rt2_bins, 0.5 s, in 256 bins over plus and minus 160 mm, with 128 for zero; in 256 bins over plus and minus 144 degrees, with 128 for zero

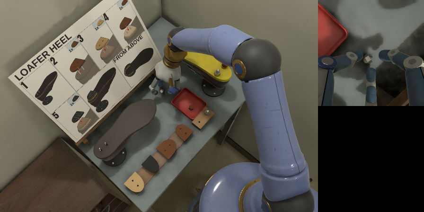R 567 -102 39, 7 31 -95, 94 29 17, 31, tips 0 -24 147, 21 12 147, -20 12 146. Base. Camera 206 227 1008, 30 -26 -92, -74 -68 -5

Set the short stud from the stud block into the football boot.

0 130 129 127 129 128 127 199 128 128 128 128 128 128 128 128 128 128 128 128
